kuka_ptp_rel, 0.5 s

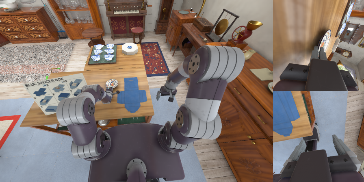R joints 11 6 23 124 0 28 -11, 336 -242 190, 0 0 -100, 0 -100 0, 94. L joints 4 35 79 53 -4 -46 91, 576 211 24, 86 1 -50, 50 0 86, 8. Torso joints 752. Base. Camera 13 -5 796, 55 -4 -83, -8 -100 0

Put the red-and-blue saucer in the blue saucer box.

R: PTP_REL {A1 -0.02, A2 0.04, A3 -0.01, A4 -0.05, A5 -0.01, A6 0.02, A7 0.03}
L: PTP_REL {A1 0.03, A2 0.19, A3 0.12, A4 -0.18, A5 -0.05, A6 -0.54, A7 0.05}
L: GRIP(0.0)
